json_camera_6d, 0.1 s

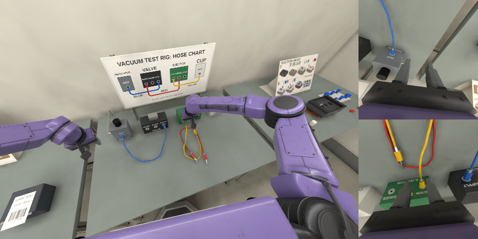R 51 4 783, -10 39 92, -95 24 -20, 40. L -413 118 575, -16 40 90, -87 38 -32, 40. Base. Head -10 50. Camera 697, 0 -64 -77
{"right": {"position": [0.051, 0.004, 0.783], "rotation": [0.302, 0.889, -0.344, -0.948, 0.243, -0.205], "gripper": 0.040}, "left": {"position": [-0.413, 0.118, 0.575], "rotation": [0.474, 0.832, -0.288, -0.867, 0.382, -0.321], "gripper": 0.040}, "base": [0.000, 0.000, 0.000], "head": [-0.179, 0.880]}

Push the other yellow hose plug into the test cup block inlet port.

{"right": {"position": [0.087, 0.032, 0.772], "rotation": [0.279, 0.898, -0.341, -0.956, 0.226, -0.187], "gripper": 0.040}, "left": {"position": [-0.412, 0.118, 0.575], "rotation": [0.473, 0.833, -0.288, -0.867, 0.382, -0.321], "gripper": 0.040}, "base": [0.000, 0.000, 0.000], "head": [-0.179, 0.878]}
